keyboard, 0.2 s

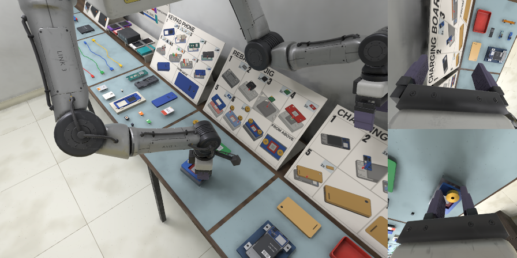R 33 695 459, 0 100 0, -7 0 -100, 35. L 455 418 443, 23 93 -29, -79 0 -62, 94. Base. Camera 747, 0 73 69, 100 0 0

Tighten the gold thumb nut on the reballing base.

R> x2
